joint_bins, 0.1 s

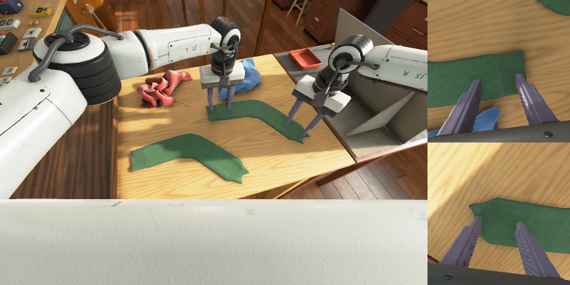R joints 85 54 -98 96 -94 79 -91, 476 -293 37, 0 0 -100, 71 70 0, 55. L joints 85 -4 -99 48 -92 79 -117, 569 -22 38, 7 1 -100, -17 99 0, 55. Torso joints 352. Base. Head 0 60. Camera 137 0 504, 50 0 -87, 0 -100 0

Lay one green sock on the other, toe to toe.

126 127 127 126 127 126 128 111 126 127 127 126 127 126 127 109 128 128 128 128 128 128
